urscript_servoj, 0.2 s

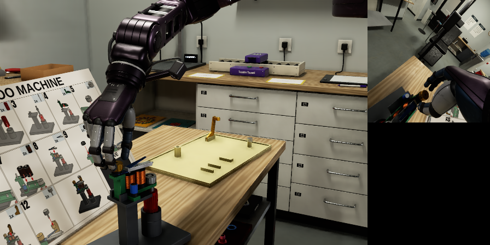R joints 67 20 -94 85 61 -42 13, 500 75 176, 0 -1 -100, 49 87 -1, 31, tips 12 17 104, 20 61 105, 5 62 105, -8 34 52, -18 33 46. Torso joints 889. Base. Camera 435 683 402, -6 -96 -27, -100 7 0
servoj([1.1731, 0.3404, -1.6335, 1.4902, 1.0683, -0.7276, 0.2195])
rq_move(155)
set_thumb([0.012, 0.017, 0.104])
set_index([0.020, 0.061, 0.105])
set_middle([0.005, 0.062, 0.105])
set_ring([-0.008, 0.034, 0.052])
set_little([-0.018, 0.033, 0.046])
set_torso([0.889])
set_base([0.000, 0.000, 0.0000])

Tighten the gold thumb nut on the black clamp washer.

servoj([1.1950, 0.2988, -1.6200, 1.3078, 1.5733, -0.7476, -0.5329])
rq_move(151)
set_thumb([0.012, 0.016, 0.104])
set_index([0.020, 0.062, 0.105])
set_middle([0.005, 0.063, 0.105])
set_ring([-0.008, 0.034, 0.054])
set_little([-0.018, 0.033, 0.048])
set_base([0.000, 0.000, 0.0001])
